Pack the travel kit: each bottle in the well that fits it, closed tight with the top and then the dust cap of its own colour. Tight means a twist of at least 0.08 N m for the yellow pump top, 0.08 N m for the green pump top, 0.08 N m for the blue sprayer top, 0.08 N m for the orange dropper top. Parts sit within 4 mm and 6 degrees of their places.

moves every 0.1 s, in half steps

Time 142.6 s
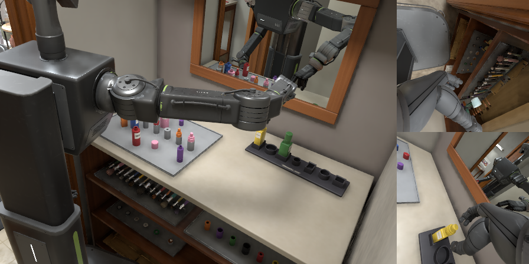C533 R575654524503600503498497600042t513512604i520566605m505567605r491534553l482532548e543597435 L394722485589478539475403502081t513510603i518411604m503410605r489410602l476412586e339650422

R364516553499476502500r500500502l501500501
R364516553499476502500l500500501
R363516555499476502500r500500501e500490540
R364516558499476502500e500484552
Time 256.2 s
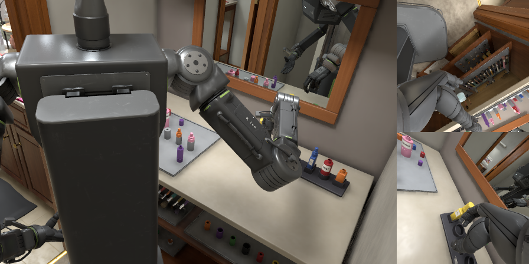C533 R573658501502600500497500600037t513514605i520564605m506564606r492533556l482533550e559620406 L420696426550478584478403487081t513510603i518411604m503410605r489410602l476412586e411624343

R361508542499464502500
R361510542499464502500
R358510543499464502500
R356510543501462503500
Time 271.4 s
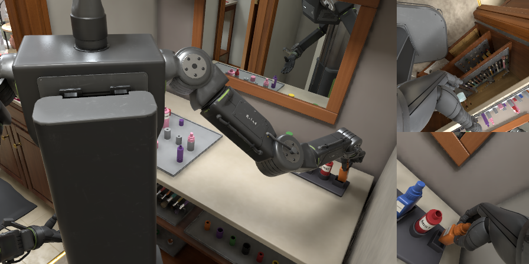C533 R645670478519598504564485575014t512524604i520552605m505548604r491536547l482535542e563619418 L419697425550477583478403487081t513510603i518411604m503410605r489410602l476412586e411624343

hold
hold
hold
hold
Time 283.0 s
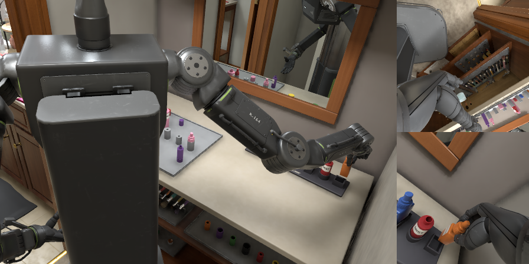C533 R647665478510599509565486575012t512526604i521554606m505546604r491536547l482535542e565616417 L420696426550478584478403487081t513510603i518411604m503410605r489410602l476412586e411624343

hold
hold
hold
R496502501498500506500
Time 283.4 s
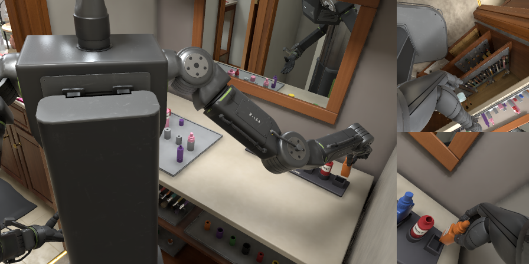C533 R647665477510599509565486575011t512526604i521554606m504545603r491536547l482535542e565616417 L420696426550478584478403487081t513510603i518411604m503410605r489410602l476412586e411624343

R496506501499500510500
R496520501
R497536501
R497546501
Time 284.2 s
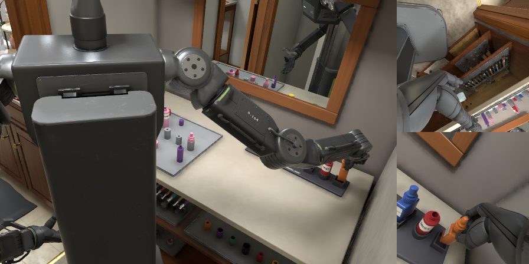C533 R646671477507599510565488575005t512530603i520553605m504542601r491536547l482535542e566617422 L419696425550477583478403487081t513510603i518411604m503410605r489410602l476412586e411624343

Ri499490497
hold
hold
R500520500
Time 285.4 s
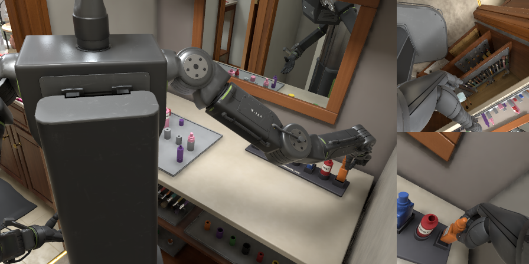C533 R646670477495600507574499567003t510532602i521552605m504542602r491536547l482535542e568614424 L420696425550478584478403487081t513510603i518411604m503410605r489410602l476412586e411624343

hold
hold
R496500501
R497496501497498501500
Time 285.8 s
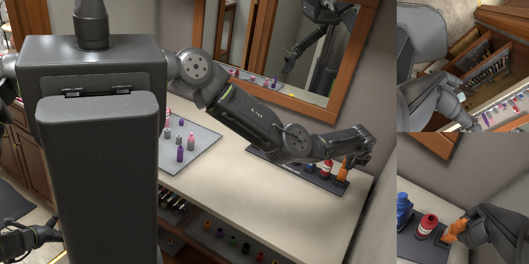C533 R646670477495600507575500567002t510532602i521551605m504541602r491536547l482535542e568614424 L420696425550478584478403487081t513510603i518411604m503410605r489410602l476412586e411624343

R499494502493496510500
R501494503488494517500
R501492504489496515500t502504499i499498500m500499500
Rt501505499i499498500m500498500
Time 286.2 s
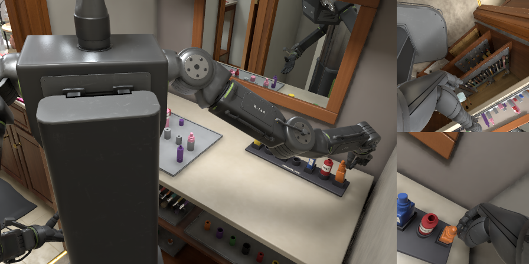C533 R646670477487599502573508568000t513537601i519545603m504543602r491536547l482535542e570611428 L420696426550478584478403487081t513510603i518411604m503410605r489410602l476412586e411624343

R496498501500500500500t500496504i501501502m501500503r500498509l501498508
R496500499t500497503i501500501
Rt500499502i501498501m501499501
Rt500502501m500499500r500500502
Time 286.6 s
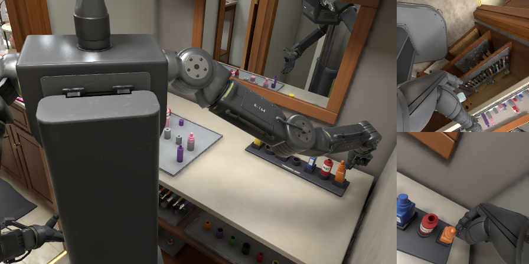C533 R646670477487599502573508568000t513535604i520545605m505543605r491534555l482533550e570611428 L420696426550478584478403487081t513510603i518411604m503410605r489410602l476412586e411624343

Rt501506498i499498499m499497498r500500499l500500499
Rt501513495i498494498m499493497r500500497l500500498
R497498497t502517493i498492497m499491496l501500498
R499498491r500500498l501500498
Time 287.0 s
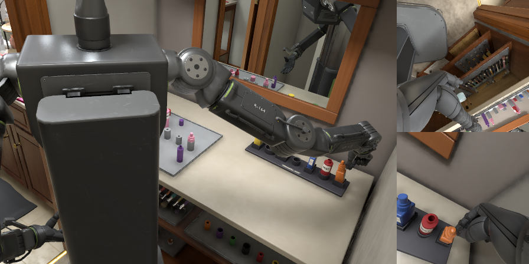C533 R646670477487599502573508568000t513538604i519543605m505541605r491534553l482533549e570611428 L420696426550478584478403487081t513510603i518411604m503410605r489410602l476412586e411624343

R494498486499498496500r500500498l501500498
R488496486499498489500r500500498l500500498
R485496489500496487500m500494497r500500498l500500498
R488496492501498492500r500500498l500500498
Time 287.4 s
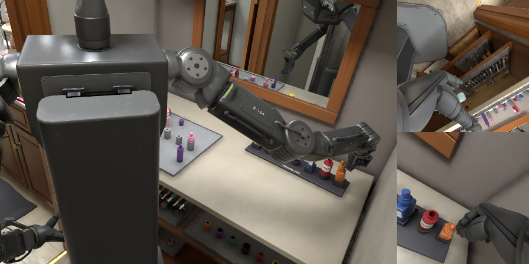C533 R646670475491600502572505569000t513540603i520544606m504539604r491534551l482533546e569613423 L420696426550478584478403487081t513510603i518411604m503410605r489410602l476412586e411624343

R492498498r500500498
Rr500501498l500501498
Rr500501498
hold
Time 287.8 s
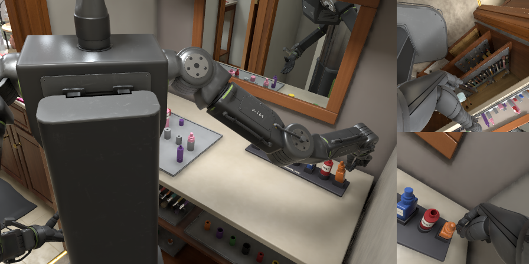C533 R645670474493600502572504569000t513541603i520544606m504538604r492534549l482534544e568613422 L420696426550478584478403487081t513510603i518411604m503410605r489410602l476412586e411624343

Rr500501499l500501499
hold
R496498501500498494500t501504497i499497498m501501499r500500501l500500501
R496498501500496487500t500486501i501510500m502516502r500500503l501498502
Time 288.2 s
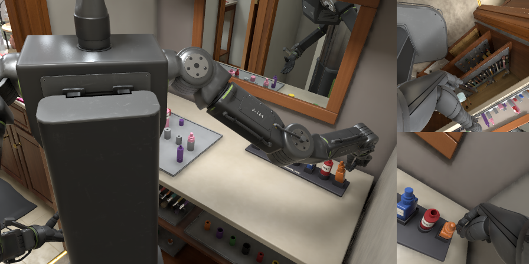C533 R645670474493600502572503569000t513540603i520545606m504538604r492535548l482534543e568613421 L420696426550478584478403487081t513510603i518411604m503410605r489410602l476412586e411624343

R493498502502494482500t499475502i501520500m501523502r500499507l500499504
R492500506500494479500t499474502i500519500m501524502
R486502512500492473500t499483500i499513499m500516500l500500502
R479502521500490468500i499505500m500508500r500500502l500500501
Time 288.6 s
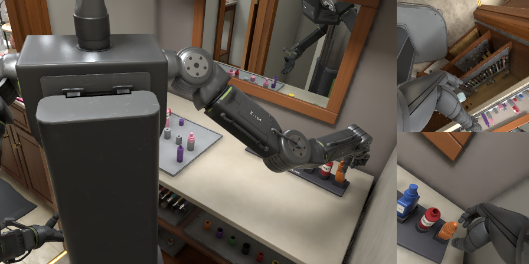C533 R645670475502600502570497571033t513517605i521563606m505562605r492534554l482533547e566616417 L420696426550478584478403487081t513510603i518411604m503410605r489410602l476412586e411624343

R474502523501490469500l500500501
R474504523502492473500l500500501
R480502517502494482500l501500501
Rl501500501
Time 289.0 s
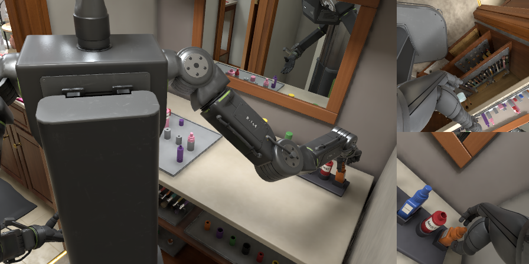C533 R642670478520598503564485575042t512513604i520566606m505567605r492534556l482533548e561621413 L420696426550478584478403487081t513510603i518411604m503410605r489410602l476412586e411624343

R494500506l500500501
Rl500500501
Rl500500501
hold
R497498497t500505501i500495500m500495500
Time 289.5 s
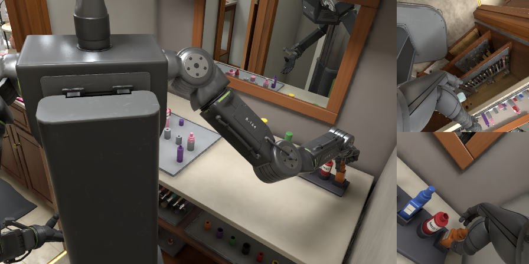C533 R641671479522598503564484575042t512512604i520566606m505567605r492534556l482533550e561621413 L420696426550478584478403487081t513510603i518411604m503410605r489410602l476412586e411624343

R496498492
R497498491i500494500m500495500
Rt500505500i500493500m500495500
Rt500506500i500494500m500495500
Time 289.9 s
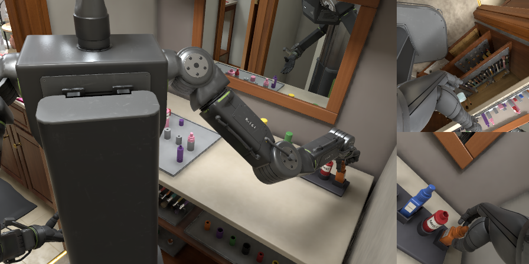C533 R641671478522598503564484575030t512518605i520559606m505560605r492534556l482533550e560621412 L420696426550478584478403487081t513510603i518411604m503410605r489410602l476412586e411624343

Rt500506500i500493500m500495500
Rt500506500i500493500m500495500
Rt500505500i500493500m500495500
Rt500501499i500499499m500494499
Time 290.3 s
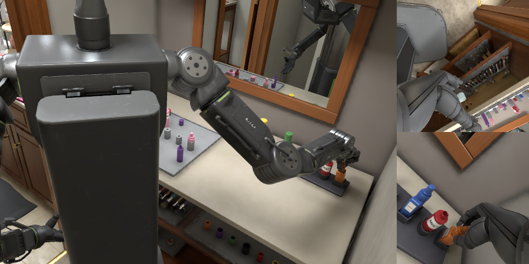C533 R641671478522598503564484575018t513523605i521553607m505555606r492534556l482533550e560621412 L420696426550478584478403487081t513510603i518411604m503410605r489410602l476412586e411624343

Rt500505498i499495498m500499499
Rt501511497i499494498m500498499r500500498l500500499
Rt501512497i499493498m500497498l501500498
Rr500500497
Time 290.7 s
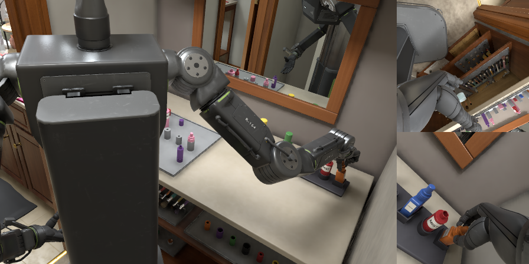C533 R641671478522598503564484575017t513524605i521553606m505554605r492534555l482533549e560621412 L420696426550478584478403487081t513510603i518411604m503410605r489410602l476412586e411624343

R502500501499500504500l501500498
R504500501499500508500r500500498l500500498
R506502502498500512500
R508504502497500516500t501511497i498493498r500500498l500500498
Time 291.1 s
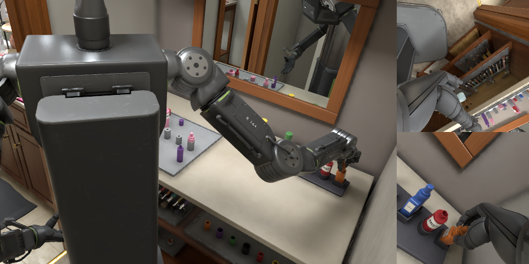C533 R642671478518598503564486575016t513524605i521552606m505554605r492534552l482533546e562620413 L420696426550478584478403487081t513510603i518411604m503410605r489410602l476412586e411624343

R510508501496500518500m500496499r500500498
R512508502496500518500t501512497r500500498l500501498
R511506499497500516500i499492498r500500498
R511502499497500516500r500501498l500501498
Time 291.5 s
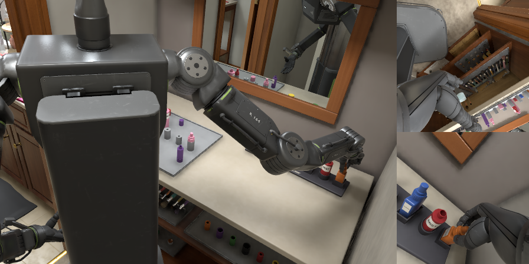C533 R643673478508600501565494576016t513525605i520553606m505554605r492534550l482534544e565617418 L420696426550478584478403487081t513510603i518411604m503410605r489410602l476412586e411624343

R510500501498500514500
R506500500498500512500r500501499l500501499
R502500501498500508500
hold
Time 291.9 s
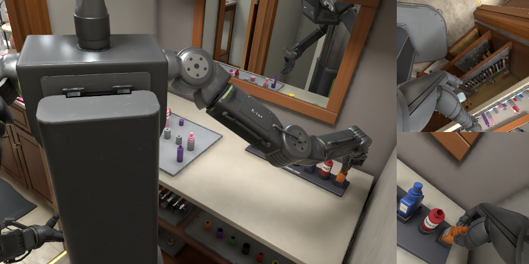C533 R645673478501600501565499576016t513525605i521552606m505554605r492535548l482535543e567615423 L420696426550478584478403487081t513510603i518411604m503410605r489410602l476412586e411624343

R497500501t501513496m500495498r499501499
Ri498491497
hold
Rr500501499
R498500499
Rt501515496i498491497m500494498
R497500501t502518495i498489497m500493498
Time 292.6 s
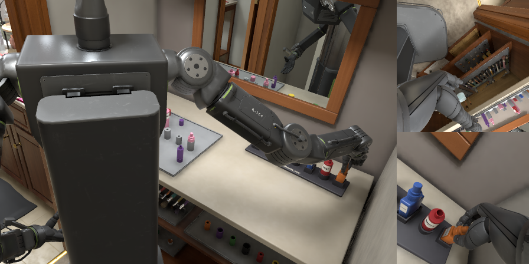C533 R645673478500600500565500576016t513525605i520552606m505554605r491536547l482535543e568615423 L420696426550478584478403487081t513510603i518411604m503410605r489410602l476412586e411624343

R499502504t502518494
R498504506i498489496
R499508504m499493497
hold
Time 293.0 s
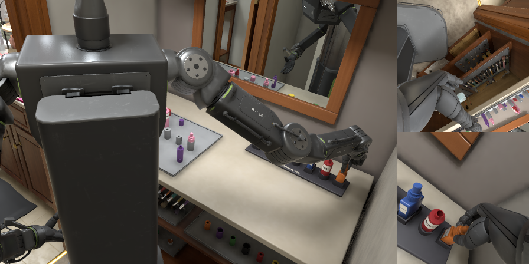C533 R645673478500600500565500576015t513525605i521552606m505553605r491536547l482535543e568615424 L420696426550478584478403487081t513510603i518411604m503410605r489410602l476412586e411624343

R497498501
hold
hold
hold
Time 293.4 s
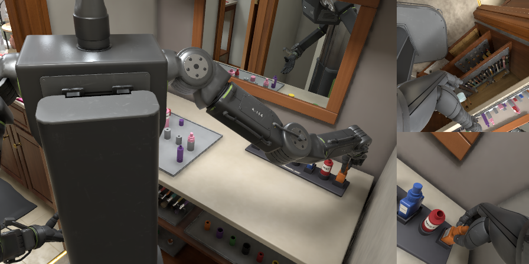C533 R645673478500600500565500576015t512525605i521552606m504553605r491536547l482535543e568614424 L420696426550478584478403487081t513510603i518411604m503410605r489410602l476412586e411624343

hold
hold
R498500499500518500500
R498502499500540500500
